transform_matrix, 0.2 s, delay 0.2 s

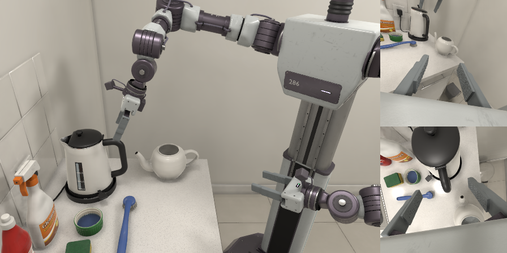R 567 -442 248, 33 -25 -91, -64 -77 -2, 103. L 395 8 191, 7 -98 -17, -100 -7 2, 63. Camera 1037 280 740, -66 -57 -49, -67 74 5
right matrix: 0.694 -0.640 0.329 0.567 -0.591 -0.768 -0.247 -0.442 0.411 -0.023 -0.911 0.248; gripper: 0.103
left matrix: 0.032 -0.997 0.070 0.395 -0.170 -0.075 -0.983 0.008 0.985 0.019 -0.172 0.191; gripper: 0.063

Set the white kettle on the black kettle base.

right matrix: 0.695 -0.641 0.328 0.565 -0.591 -0.768 -0.248 -0.437 0.410 -0.021 -0.912 0.263
left matrix: 0.032 -0.997 0.071 0.395 -0.170 -0.075 -0.983 0.008 0.985 0.019 -0.172 0.191
